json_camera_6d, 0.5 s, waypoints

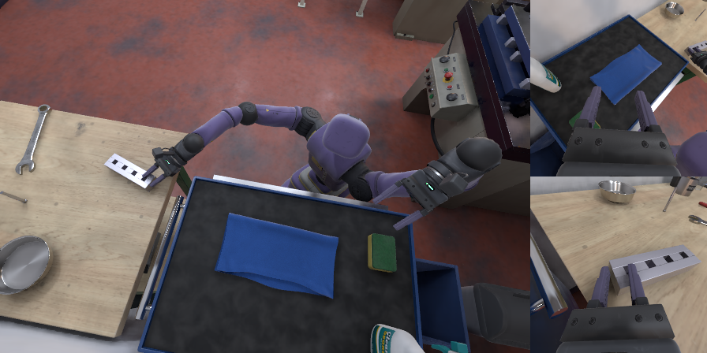R -365 8 774, -77 64 -2, -64 -77 3, 26. L 248 71 485, -74 61 28, -53 -79 32, 50. Camera 769, 5 -41 -91
{"right": {"position": [-0.365, 0.008, 0.774], "rotation": [-0.009, -0.037, -0.999, -0.638, -0.769, 0.034], "gripper": 0.026}, "left": {"position": [0.248, 0.071, 0.485], "rotation": [-0.417, -0.093, -0.904, -0.527, -0.786, 0.324], "gripper": 0.050}}

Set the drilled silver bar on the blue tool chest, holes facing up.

{"right": {"position": [-0.350, -0.002, 0.787], "rotation": [-0.187, -0.004, -0.982, -0.624, -0.772, 0.121], "gripper": 0.052}, "left": {"position": [0.247, 0.070, 0.485], "rotation": [-0.418, -0.094, -0.904, -0.527, -0.785, 0.325], "gripper": 0.050}}
